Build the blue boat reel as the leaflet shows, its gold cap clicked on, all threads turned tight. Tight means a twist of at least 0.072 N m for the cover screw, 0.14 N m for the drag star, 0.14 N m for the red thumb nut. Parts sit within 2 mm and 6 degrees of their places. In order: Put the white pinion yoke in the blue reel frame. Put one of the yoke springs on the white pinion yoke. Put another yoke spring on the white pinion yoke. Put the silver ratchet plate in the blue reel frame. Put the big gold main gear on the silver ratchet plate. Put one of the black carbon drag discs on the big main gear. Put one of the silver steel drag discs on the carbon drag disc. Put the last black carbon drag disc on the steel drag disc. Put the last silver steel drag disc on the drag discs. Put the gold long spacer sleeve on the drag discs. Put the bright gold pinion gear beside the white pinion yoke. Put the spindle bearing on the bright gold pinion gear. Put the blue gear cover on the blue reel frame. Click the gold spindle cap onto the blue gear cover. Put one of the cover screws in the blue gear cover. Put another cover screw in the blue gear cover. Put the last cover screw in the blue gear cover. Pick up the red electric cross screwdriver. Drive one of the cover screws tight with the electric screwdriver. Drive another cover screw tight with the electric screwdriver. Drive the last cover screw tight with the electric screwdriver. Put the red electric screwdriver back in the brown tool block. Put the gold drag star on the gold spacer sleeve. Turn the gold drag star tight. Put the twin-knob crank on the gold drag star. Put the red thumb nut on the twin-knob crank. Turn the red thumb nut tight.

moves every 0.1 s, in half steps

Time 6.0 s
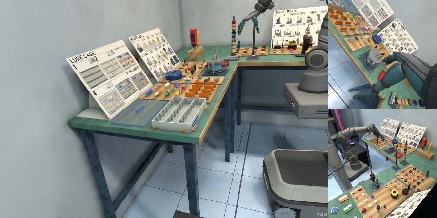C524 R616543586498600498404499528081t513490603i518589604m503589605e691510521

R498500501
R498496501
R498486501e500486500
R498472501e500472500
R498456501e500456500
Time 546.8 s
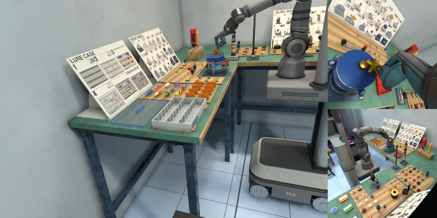C524 R579564603493600505442492581000t518537568i514545606m505536563e674502563

R489500452
R470502460i501496499
R456502472i501494498
R447502490i500497499
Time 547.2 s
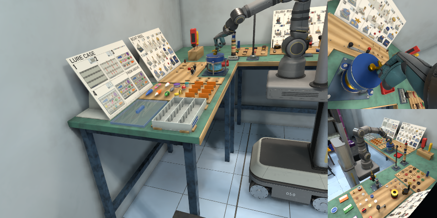C524 R575565597493600505442492581000t518537568i515540604m505536563e673502563

R447500507
R458500527
R469500540
R488500550
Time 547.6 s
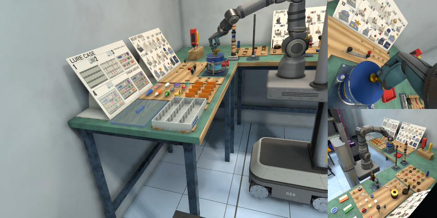C524 R569565600493600505442492581000t518537568i515538604m505536563e666502565

R506498552
R523498545i499503501
R538500535
R546500517i499503501
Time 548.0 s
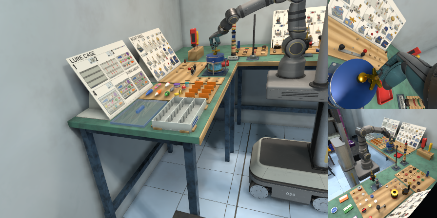C524 R572565606493600505442492581000t518537568i514541604m505536563e667502565

R550500499i499503501
R545498481i500503500
R535500466i500502500
R516500455i500498499
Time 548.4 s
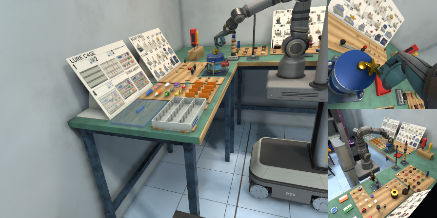C524 R579565604493600505442492581000t518537568i514546606m505536563e674502563

R502500453i501494499
R494500463i501492498
R494500477i501491497
Ri501493497
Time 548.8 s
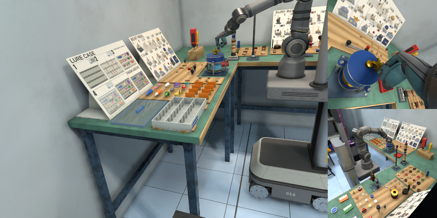C524 R579565599493600505442492581000t518537568i514541605m505536563e675502562

hold
Ri501495498
Ri502492496
Ri501495498
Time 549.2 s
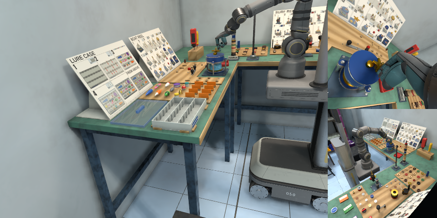C524 R579565598493600505442492581000t518537568i516538603m505536563e675502562

Ri501491496
Ri500494498
Ri501494497
R494500499i501495497
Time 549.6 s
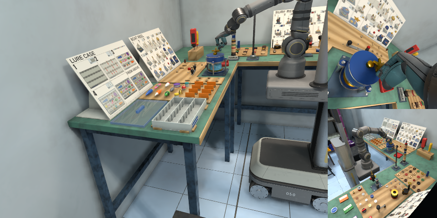C524 R579565598493600505442492581000t518537568i516532601m505536563e675502562

R488500493
R483500490i499503502
Ri499507504
R491500494i499507504
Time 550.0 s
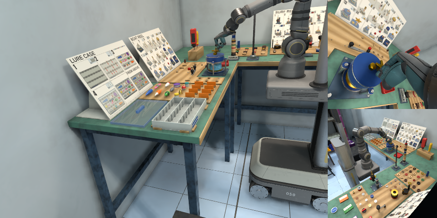C524 R577565596493600505442492581000t518537568i516533601m505536563e674502563

hold
Ri499506502
Ri499506502
Ri498508503
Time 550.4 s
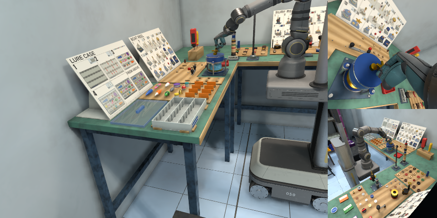C524 R577565596493600505442492581000t518537568i516535602m505536563e673502563

Ri498510504
Ri498510504
hold
R500500507
R497500507i498509502
R483500507
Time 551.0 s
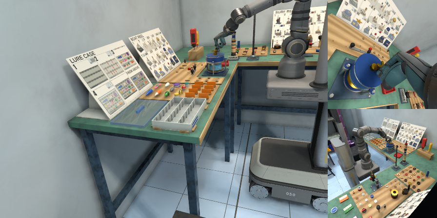C524 R576565595493600505441492581000t518537568i515538604m505536563e673502563

R470500506i498510503
R472502505i498509502
Ri500501500
Ri500502500
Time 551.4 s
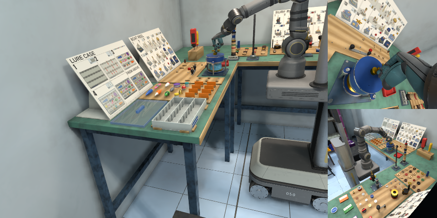C524 R573565596493600505442492581000t518537568i514540605m505536563e670502564

hold
hold
hold
R488500508
R480500514
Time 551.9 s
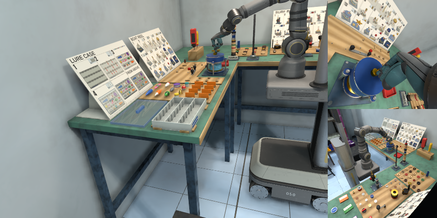C524 R572565596493600505442492581000t518537568i515537603m505536563e669502564

R480500514i499505502
Ri498509503
hold
R493500505
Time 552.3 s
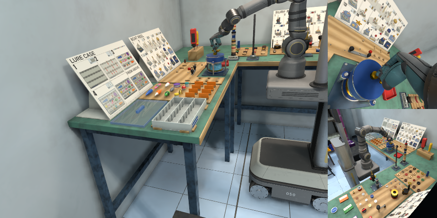C524 R571565597493600505442492581000t518536568i516534602m505536563e667502564

Ri498510504
Ri498511504
Ri498512504
Ri497513504
Ri497514504
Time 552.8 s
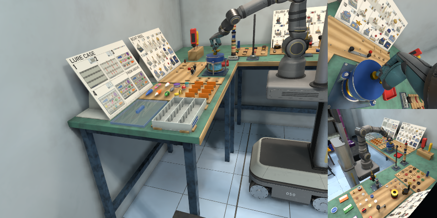C524 R571565597493600505442492581000t518537568i515535603m505536563e667502564

Ri497517505
Ri497517505
R499500503i497517505
R509500499
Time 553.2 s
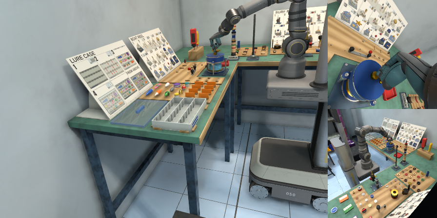C524 R570565597493600505442492581000t518537568i515536603m505536563e667502564

R514494495
R513486498i497516504
R511484502i497515503
R507486503i498512502
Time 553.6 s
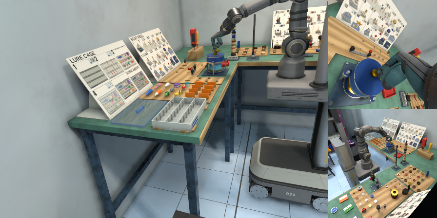C524 R572563596493600505442492581000t518537568i514545606m505536563e669502563

hold
R501496504i499506501
hold
Ri499504501
Ri499503501
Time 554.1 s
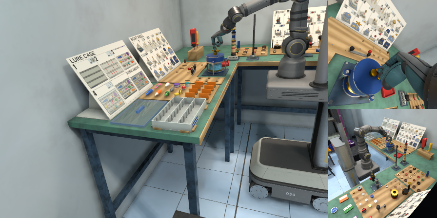C524 R573562596493600505442492581000t518537568i513548606m505536563e670502563

R490488510500506500500i499502500
R474470518498514501500i500499500
R443468534497536499500i501495499
R412486548496560498500i501493498
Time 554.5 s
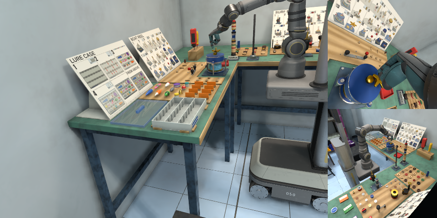C524 R568559599494600504450493586000t518537568i513546606m505536563e666502564

R392524559495582496500
R389562561494594499500i501496499
R399594557494598499500i501496499
R411612551496598501500
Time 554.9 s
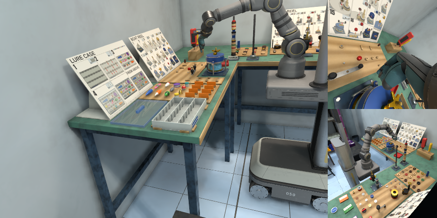C524 R553567608498600503497497600000t518537568i515540605m505536563e638510570

R427614542496586501500i500499500
R443602534498568501500
R463576523499544503500
hold
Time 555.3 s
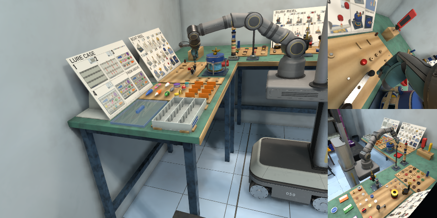C524 R545583613498600502532499595000t518537568i515540605m505536563e617529573

R490520507
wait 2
R501498502500500500500
R501498502
hold
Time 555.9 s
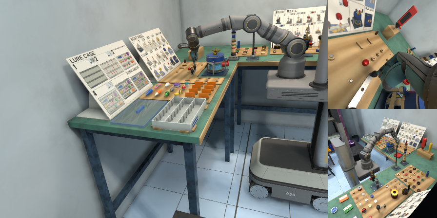C524 R544584613498600502534499594000t518537568i515540605m505536563e615533573

hold
Rt500501502i499504501
Rt499498517i498516504
Rt497482533i498534503
Rt496462534i499539501
Rt496458521i500537496
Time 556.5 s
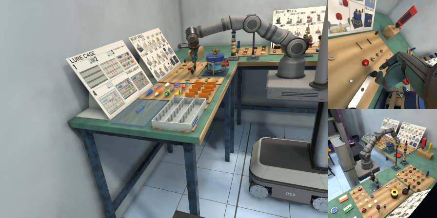C524 R544584613498600502534499594015t515524598i513567608m505536563e615533573

Rt497466506
Rt499482499
Rt500492498
Rt500497499
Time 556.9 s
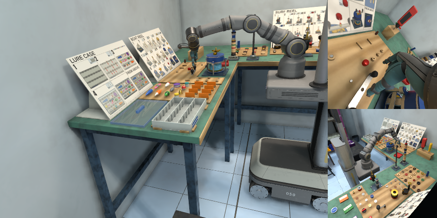C524 R544584613498600502534499594058t513491604i513586605m505536563e615533573

Rt500504501i500498500
R501504502t500508499i500493497
R502510503t500513495i500489491
R505516504t500514489i500491490
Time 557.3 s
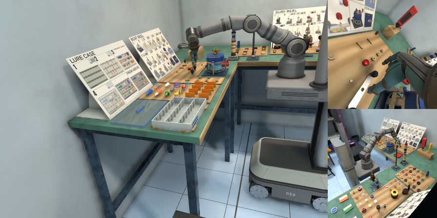C524 R544585613498600502534499594046t513498603i513577604m505536563e615533573

R506522505t500512488i500491488
R505524504t500511491i500490493
R502526503t501511495i501490495
R502526503t500502500i500501500
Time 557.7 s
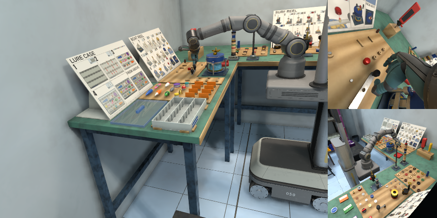C524 R545588614498600502534499594025t513513591i513565592m505536563e615532573

R501526502t500505499i500496499m500500498
R501522502t500502499i500497500m501500500
R501518502
Rt500502500m500500501
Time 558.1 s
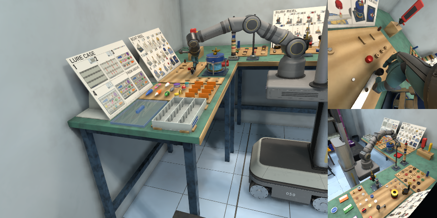C524 R545592614498600502534499594020t513517590i514562592m506536562e615533574

Rt500499500i500498500
R501502502i500499500
Rt500500499i500498500
Rt501504499i501496499m500500498
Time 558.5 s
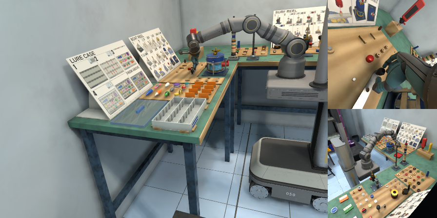C524 R545593614498600502534499594019t513517590i514560592m505536563e615533574

Rt501503500i501496500m500500499
Rt501504500i501495500m500500501
Rt500503501i500496501m500500501
Rt500503500i500495500
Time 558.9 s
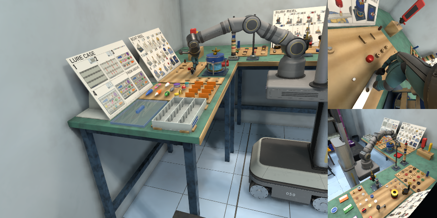C524 R545593614498600502534499594012t514521591i515554592m505536562e615533574

Rt500503500i500495500
Rt500503500i500495500
Rt500504500i500495500
Rt500501500i500498499
Rt500503498i501496497m500500498
Rt501506496i502493495m500500497
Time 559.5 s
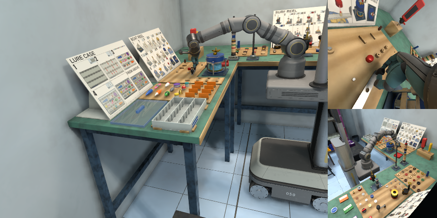C524 R545593614498600502534499594008t514523591i515551592m505536562e615533574

Rt501507497
Rt501507497i502492496m500500497
Ri501492497m500500497
hold
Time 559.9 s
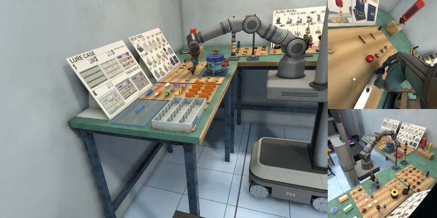C524 R545593614498600502534499594006t515525590i516551592m505537558e615533574

Rm500500497
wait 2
Rm500500498
hold
R503498501
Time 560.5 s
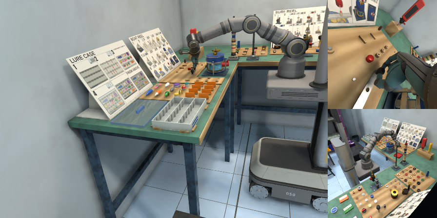C524 R545593614498600502534499594006t515525590i516550592m505537554e615533574

Rm500501499
hold
hold
R500490500
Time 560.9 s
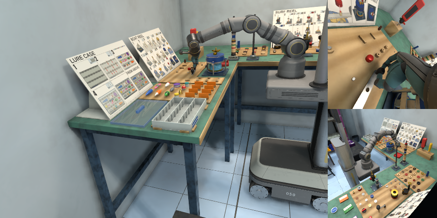C524 R545593614498600502534499594006t515525590i516550592m505537553e615533573

R500480500
R500458500
R504438499
R514416500500502500500
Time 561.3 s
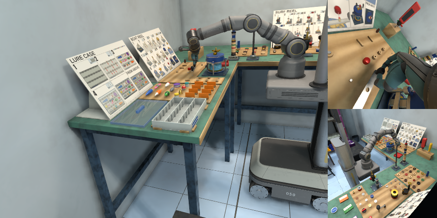C524 R545586614498600502534499594006t515525590i516550592m505537553e616532573

R530404499500504500500
R550404499500506500500
R569410499500508500500
R584420499499508498500
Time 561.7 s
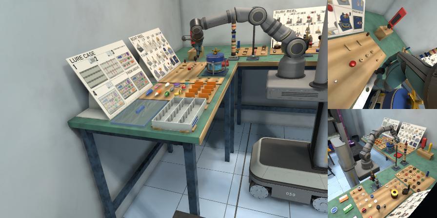C524 R553572614497600503537499593006t515525590i516550592m505537553e622524572

R593428497499508498500
R596434495499508498500
R596436495500508500500
R596438492500508500500
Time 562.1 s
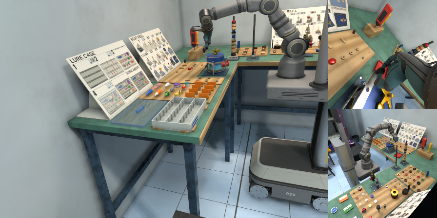C524 R567562613497600503541499591006t515525590i516550592m505537553e635512570

R595444493499508498500
R580464494
R563486496499504498500
R540500499
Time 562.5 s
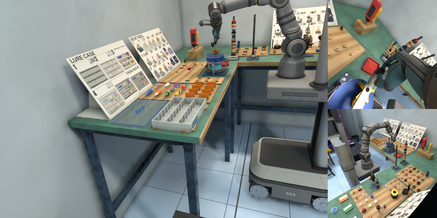C524 R579556611498600502543499590006t515525590i516550592m505537553e647506568

hold
R508500502
hold
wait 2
R498504504
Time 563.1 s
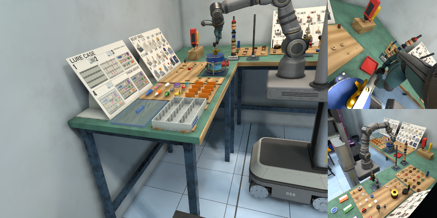C524 R581557611498600502544499590006t515525590i516550592m505537553e649505568

R499508506500496500500
R499508506
R498506504
R498504501
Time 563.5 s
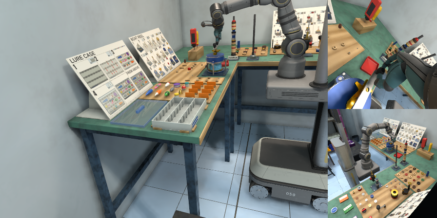C524 R581558612498600503542498591006t515525590i516550592m505537553e649505568

R498504501
R500504500
R499504503
R501504502
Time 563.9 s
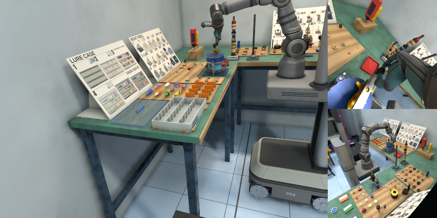C524 R581558612498600503542498591006t515525590i516550592m505537553e649505568

R501504502
hold
hold
hold
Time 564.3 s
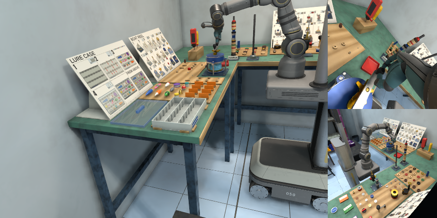C524 R581559612498600503542498591006t515525590i516550592m505537553e649505568

R500510500
R500518500
R500518500i501491495m500500499
hold
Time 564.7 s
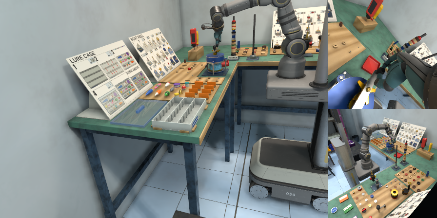C524 R581561612498600503542498591006t515525590i515550592m505538553e649505568

hold
hold
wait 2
Rt501505498i501493497
Rt500502499i500498499
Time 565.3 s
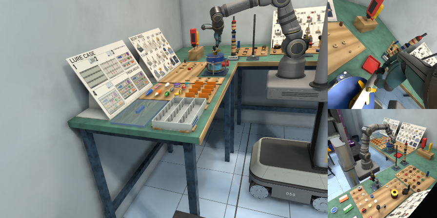C524 R581562612498600503542499591006t515525590i515550592m505537552e649505568

Rt500499500i500501500
Rt500498500i500501500
Rt500497500i500501499
Rt500497500i500502499
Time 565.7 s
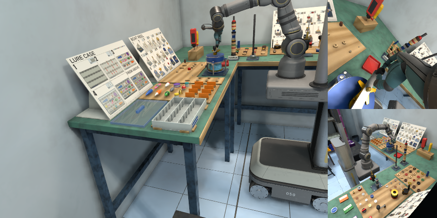C524 R581562612498600502542499591010t515523590i515553592m505537552e649505568

Rt499494500i499507499m500500502
Ri499508500m500500505
Rt499498500i499506500m500498506
Ri500502500m500499506
